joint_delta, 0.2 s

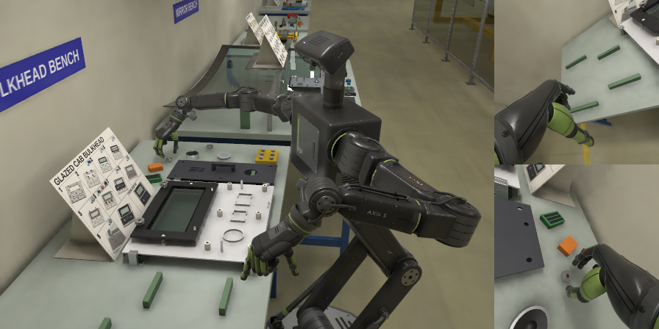R joints 54 75 -56 49 116 -60 -59, 464 -629 43, 0 -1 -100, 94 34 0, 45, tips 15 17 124, 24 77 126, 6 77 125, -10 40 66, -21 39 60. L joints 106 102 -91 117 91 -68 6, 375 441 195, 0 -1 -100, -98 18 0, 69, tips 15 11 123, 15 -103 125, 6 -43 74, -10 -40 66, -22 -39 60. Torso joints 427. Base. Camera 642 1200 846, -25 -87 -43, -96 28 -1

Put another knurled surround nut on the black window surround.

R487490502491509505488501t500500500i500500500m500501500r500500500l501500499 L500500500500500500500499t500499500i500498500m500500501r500500501l500500501 B500500500
